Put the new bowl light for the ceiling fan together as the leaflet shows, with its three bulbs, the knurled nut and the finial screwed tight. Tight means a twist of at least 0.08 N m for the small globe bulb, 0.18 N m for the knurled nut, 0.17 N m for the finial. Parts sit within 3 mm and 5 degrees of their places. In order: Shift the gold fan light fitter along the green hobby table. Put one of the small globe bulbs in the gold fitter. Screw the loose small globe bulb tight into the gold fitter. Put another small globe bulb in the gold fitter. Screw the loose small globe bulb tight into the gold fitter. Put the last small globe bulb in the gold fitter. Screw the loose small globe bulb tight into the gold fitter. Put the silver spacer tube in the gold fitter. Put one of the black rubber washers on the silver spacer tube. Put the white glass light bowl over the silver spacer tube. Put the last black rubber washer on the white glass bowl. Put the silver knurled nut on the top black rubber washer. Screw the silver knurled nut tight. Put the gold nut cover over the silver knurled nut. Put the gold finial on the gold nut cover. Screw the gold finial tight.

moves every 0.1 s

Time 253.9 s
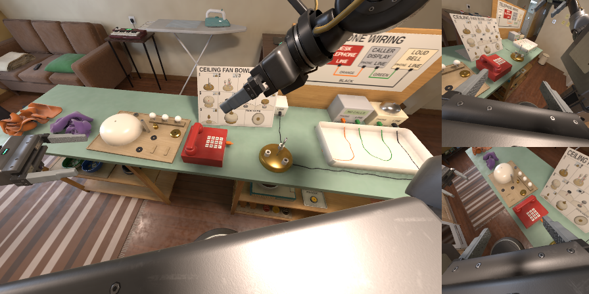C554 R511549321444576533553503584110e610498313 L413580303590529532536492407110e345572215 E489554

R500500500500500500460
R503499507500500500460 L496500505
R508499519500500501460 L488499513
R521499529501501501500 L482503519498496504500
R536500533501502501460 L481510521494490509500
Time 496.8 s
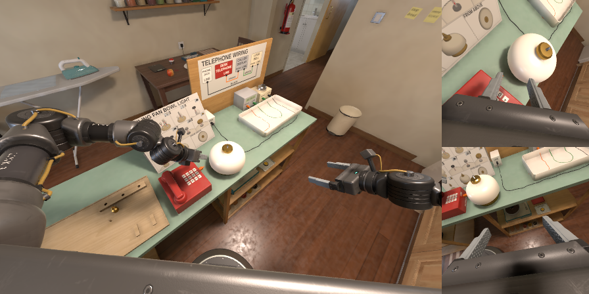C549 R596623326458564564584500555110e662556235 L475637354539578549591477464048e389566321 E505549

L440505470481480496500e460483475
L440506470480478497496
L441506470480477498500
L440507470481476499496
L440508470481476499500
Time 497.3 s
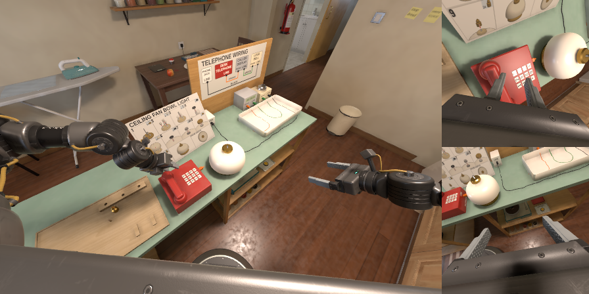C549 R596623326458564564584500555110e662556235 L449639341528589536595468505040e370559307 E505549

L439509470482475500497
L440509470483475501500e473491466
L441510470484475502500
L440511470485474503500
L441513470486476504500
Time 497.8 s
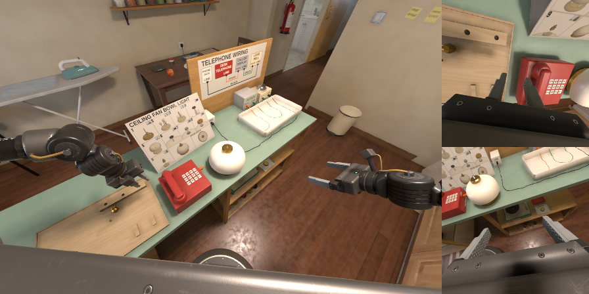C549 R596623326458564564584500555110e662556235 L416645324514598517580479556037e356556289 E505549

L441514470487477505500
L442516472489478505500
L444519473491480505500
L449523475493483504500
L456526478494486504500
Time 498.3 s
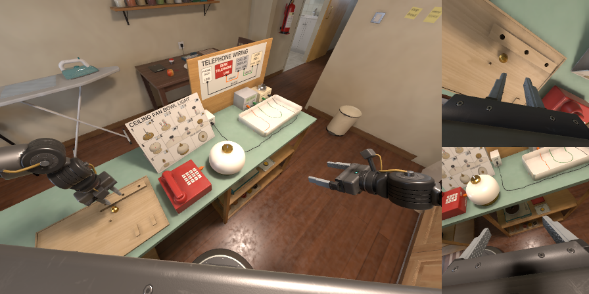C549 R596623326458564564584500555110e662556235 L388654311503600504556495583037e348558271 E505549

L470525485496490503500
L484522492497494503500
L494514497
hold
hold
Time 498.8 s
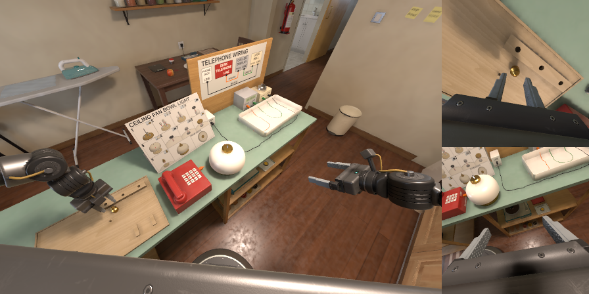C549 R596623326458564564584500555110e662556235 L382662307500600500550500587037e347560269 E505549

hold
hold
hold
L500500500500499500500
hold
hold
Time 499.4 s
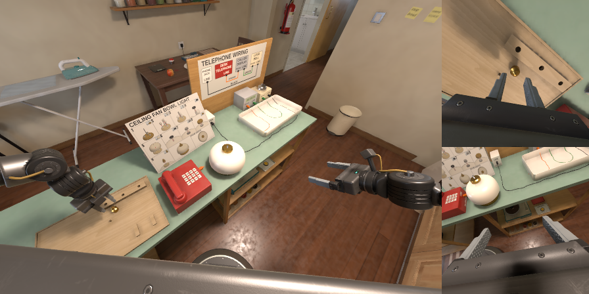C549 R596623326458564564584500555110e662556235 L382662307500600500549500587037e347560269 E505549

L500511500
L499523500e504504511
L499528500
L500524501500500499495
L501520499
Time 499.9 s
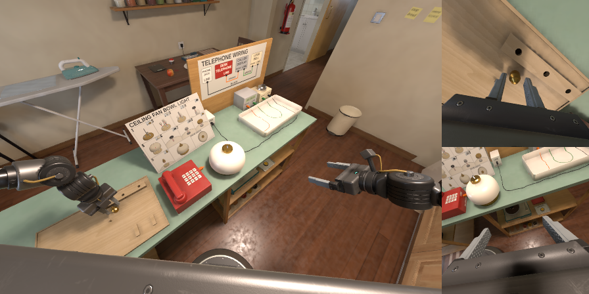C549 R596623326458564564584500555110e662556235 L382670307500600500549500587037e349562274 E505549

L501514499501500500500
L500508499501500500495
hold
L500500500500500500495
hold
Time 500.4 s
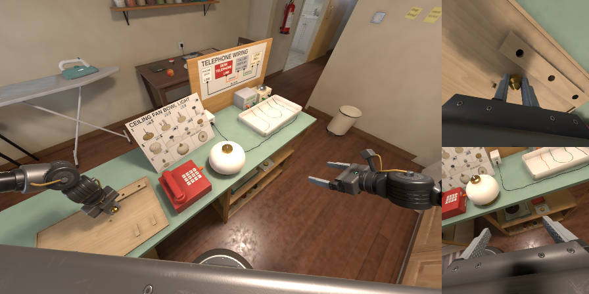C549 R596623326458564564584500555110e662556235 L382676307500600500549500587024e350564275 E505549

L500499501500500500495
hold
L500500500
L501494500500499500500
L502482501500497500500
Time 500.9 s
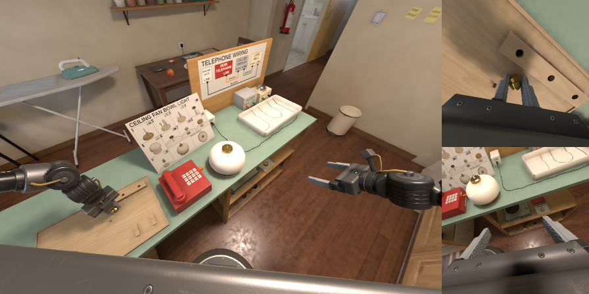C549 R596623326458564564584500555110e662556235 L382675307500600500549500587024e350564275 E505549

L510470505500494500500
L521462510500489500500
L533460517500484500500
L542463522499481500500
L547468525499478500500e522491546
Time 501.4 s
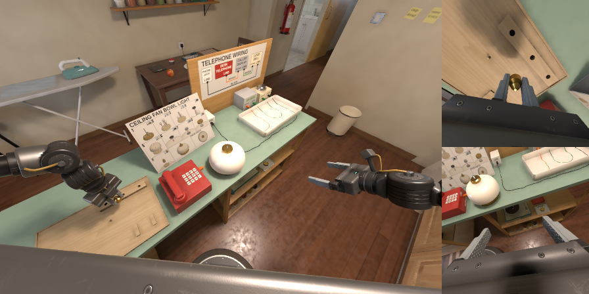C549 R596623326458564564584500555110e662556235 L394657314501600501529499596024e351560280 E505549

L550472526499475500500e527488551
L552474526499473500500
L553476526500472500500e537484552
L553478527500470500500e541480549
L553480527500469500500e546476547
